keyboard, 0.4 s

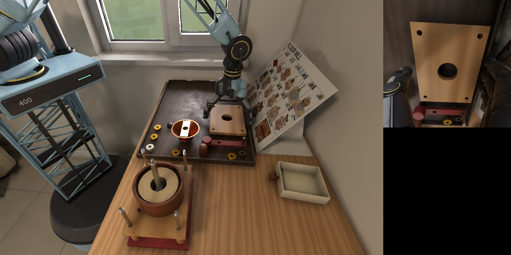R 134 470 607, 0 100 0, 99 0 -11, 151, tips 0 -88 176, 30 86 178, 0 86 178, -30 86 178. Camera 1364, -2 66 75, 100 3 0

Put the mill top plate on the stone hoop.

> a3 r1 w1 x1 middle 0 -1 -1
